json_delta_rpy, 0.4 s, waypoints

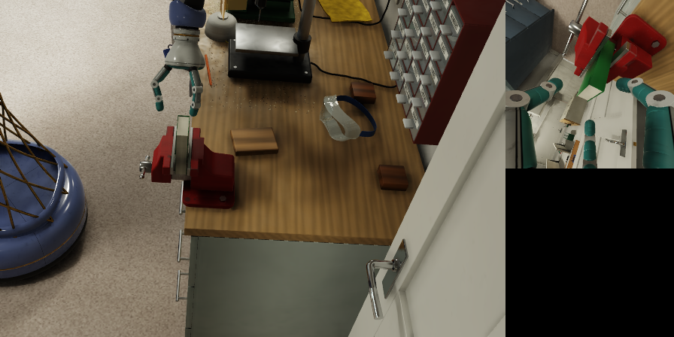R 665 -413 224, 0 -57 -82, 100 0 0, 85, tips 0 -51 146, 44 25 147, -43 25 147. Camera 702 -1482 1161, 9 68 -72, 99 -2 11

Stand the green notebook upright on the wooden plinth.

{"arm": {"position": {"x": 3.9, "y": -15.9, "z": -25.9}, "rotation": {"roll": 0.1, "pitch": 0.0, "yaw": 0.1}, "thumb": {"thumb_x": 0.0, "thumb_y": 1.8, "thumb_z": 0.0}, "index": {"index_x": -1.1, "index_y": -0.3, "index_z": 0.0}, "middle": {"middle_x": 0.6, "middle_y": -0.7, "middle_z": 0.0}}}
